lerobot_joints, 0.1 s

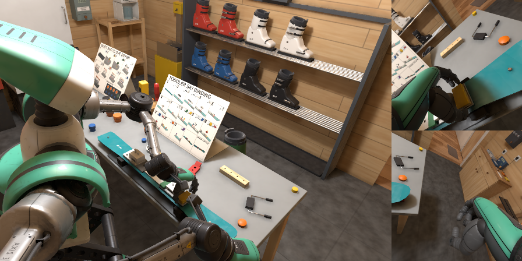R joints 47 121 -49 136 78 -40 44, 381 -397 196, 1 0 -100, 99 -14 1, 7, tips 17 31 106, 18 63 107, 7 44 74, -10 40 66, -21 39 60. L joints 81 17 -96 114 39 -105 116, 400 -28 71, 0 0 -100, -93 -36 0, 60, tips 15 -9 124, 24 -84 125, 6 -84 126, -10 -42 60, -22 -40 56. Torso joints 256. Base. Camera 127 -669 817, 35 76 -55, 92 -39 5
{"right_j1.pos": 47.4, "right_j2.pos": 121.3, "right_j3.pos": -49.0, "right_j4.pos": 135.5, "right_j5.pos": 77.8, "right_j6.pos": -40.1, "right_j7.pos": 44.3, "right_grip.pos": 7, "right_thumb_x.pos": 17.3, "right_thumb_y.pos": 31.2, "right_thumb_z.pos": 106.3, "right_index_x.pos": 17.8, "right_index_y.pos": 62.6, "right_index_z.pos": 107.4, "right_middle_x.pos": 6.6, "right_middle_y.pos": 43.8, "right_middle_z.pos": 74.2, "right_ring_x.pos": -10.0, "right_ring_y.pos": 40.2, "right_ring_z.pos": 66.2, "right_little_x.pos": -21.0, "right_little_y.pos": 38.9, "right_little_z.pos": 59.8, "left_j1.pos": 80.7, "left_j2.pos": 16.7, "left_j3.pos": -96.0, "left_j4.pos": 114.2, "left_j5.pos": 39.2, "left_j6.pos": -104.6, "left_j7.pos": 116.4, "left_grip.pos": 63, "left_thumb_x.pos": 14.6, "left_thumb_y.pos": -8.7, "left_thumb_z.pos": 124.5, "left_index_x.pos": 23.7, "left_index_y.pos": -84.1, "left_index_z.pos": 125.2, "left_middle_x.pos": 6.4, "left_middle_y.pos": -84.2, "left_middle_z.pos": 125.5, "left_ring_x.pos": -9.9, "left_ring_y.pos": -41.7, "left_ring_z.pos": 60.1, "left_little_x.pos": -22.1, "left_little_y.pos": -40.5, "left_little_z.pos": 55.5, "t1.pos": 255.7, "forward.pos": 0.0, "left.pos": 0.0, "turn_left.pos": 0.0}

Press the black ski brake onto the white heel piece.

{"right_j1.pos": 47.4, "right_j2.pos": 121.3, "right_j3.pos": -49.0, "right_j4.pos": 135.5, "right_j5.pos": 77.8, "right_j6.pos": -40.1, "right_j7.pos": 44.3, "right_grip.pos": 7, "right_thumb_x.pos": 17.4, "right_thumb_y.pos": 31.6, "right_thumb_z.pos": 107.2, "right_index_x.pos": 17.5, "right_index_y.pos": 62.4, "right_index_z.pos": 107.2, "right_middle_x.pos": 6.5, "right_middle_y.pos": 43.4, "right_middle_z.pos": 73.8, "right_ring_x.pos": -10.1, "right_ring_y.pos": 40.3, "right_ring_z.pos": 65.8, "right_little_x.pos": -20.7, "right_little_y.pos": 39.0, "right_little_z.pos": 60.0, "left_j1.pos": 81.0, "left_j2.pos": 16.9, "left_j3.pos": -95.3, "left_j4.pos": 114.7, "left_j5.pos": 39.8, "left_j6.pos": -105.2, "left_j7.pos": 116.2, "left_grip.pos": 63, "left_thumb_x.pos": 14.6, "left_thumb_y.pos": -8.8, "left_thumb_z.pos": 124.5, "left_index_x.pos": 23.6, "left_index_y.pos": -84.7, "left_index_z.pos": 125.1, "left_middle_x.pos": 6.3, "left_middle_y.pos": -84.4, "left_middle_z.pos": 125.5, "left_ring_x.pos": -9.9, "left_ring_y.pos": -40.7, "left_ring_z.pos": 65.0, "left_little_x.pos": -21.1, "left_little_y.pos": -40.5, "left_little_z.pos": 57.5, "t1.pos": 255.7, "forward.pos": 0.0, "left.pos": 0.0, "turn_left.pos": 0.0}
